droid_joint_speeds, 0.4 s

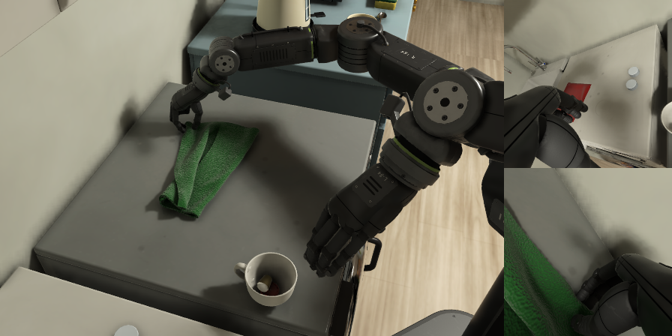R joints 85 87 -92 65 95 -47 -5, 466 -673 864, 0 0 -100, 95 -32 0, 14, tips 12 25 105, 20 52 105, 5 50 105, -9 34 56, -18 33 50. L joints 147 5 -115 92 -69 68 -101, 469 -65 1119, 0 0 -100, -100 0 0, 81, tips 13 10 103, 18 -89 104, 3 -90 105, -11 -90 102, -24 -88 86. Torso joints 616. Camera 733 207 1586, -32 -65 -69, -89 45 0

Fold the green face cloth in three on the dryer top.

[0.00, 0.04, 0.00, 0.07, -0.02, 0.00, 0.03, 0.90, 0.000, -0.003, 0.000, 0.000, -0.016, 0.000, 0.000, -0.014, 0.001, 0.000, 0.000, 0.000, 0.000, 0.000, 0.000, 0.00, 0.01, 0.00, 0.01, 0.00, 0.00, 0.00, 0.00, 0.000, 0.000, 0.000, 0.000, 0.000, 0.000, 0.000, 0.000, 0.000, 0.000, 0.000, 0.000, 0.000, 0.000, 0.000, 0.000]
